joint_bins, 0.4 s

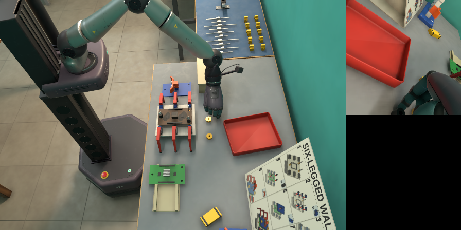R joints 10 61 -10 74 -38 49 112, 593 -267 18, 0 0 -100, -17 -99 0, 4, tips 15 32 124, 16 58 126, 7 44 65, -10 42 59, -21 41 53. Torso joints 680. Base. Camera 426 -919 972, -2 58 -81, 98 -13 -12

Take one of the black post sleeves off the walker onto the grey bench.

128 128 128 128 128 128 128 28 128 120 129 127 137 129 128 128 127 128 128 127 128 128 128 128 128 128 128
